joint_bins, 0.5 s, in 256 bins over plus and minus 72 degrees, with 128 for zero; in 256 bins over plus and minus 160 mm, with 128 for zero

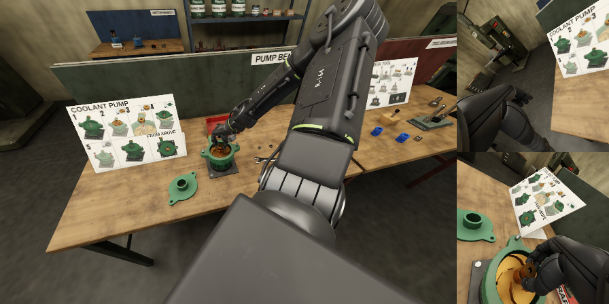R joints -8 124 -37 123 1 -6 113, 389 -429 132, 0 3 -100, 100 7 0, 19, tips 11 20 104, 20 52 105, 5 51 104, -8 33 49, -18 34 44. L joints 104 37 -91 105 68 -81 69, 559 102 305, 0 0 -100, -100 0 0, 81, tips 13 10 103, 18 -89 104, 3 -90 105, -11 -90 102, -24 -88 86. Torso joints 749. Base. Head -56 48. Camera 98 -67 598, 38 -56 -74, -83 -56 0

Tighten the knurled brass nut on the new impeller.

109 123 161 141 186 54 174 15 128 128 128 128 128 128 128 128 128 128 129 127 128 129 127 128 128 128 128 128 128 128 255 128 128 128 128 128 128 128 128 128 128 128 128 128 128 128 128 128 128 128 128 128
